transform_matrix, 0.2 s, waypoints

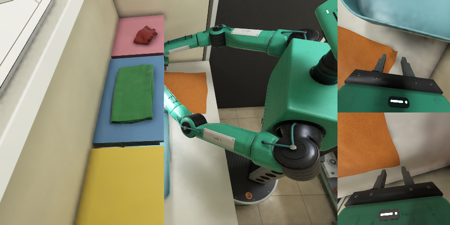R 798 -330 56, 9 -19 -98, 98 22 5, 44. L 722 -29 54, 0 10 -99, 91 41 4, 44. Base. Camera 338 503 1027, 24 -44 -86, -93 -36 -8
right matrix: -0.201 0.975 0.093 0.798 0.958 0.215 -0.189 -0.330 -0.205 0.051 -0.978 0.056; gripper: 0.044
left matrix: -0.408 0.913 -0.004 0.722 0.908 0.406 0.104 -0.029 0.096 0.039 -0.995 0.054; gripper: 0.044
base: 0.000 0.000 0.000

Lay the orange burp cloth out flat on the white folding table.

right matrix: -0.201 0.975 0.092 0.797 0.958 0.215 -0.190 -0.330 -0.205 0.050 -0.978 0.056
left matrix: -0.408 0.913 -0.004 0.722 0.908 0.406 0.105 -0.029 0.097 0.039 -0.994 0.055
base: 0.001 0.001 0.000
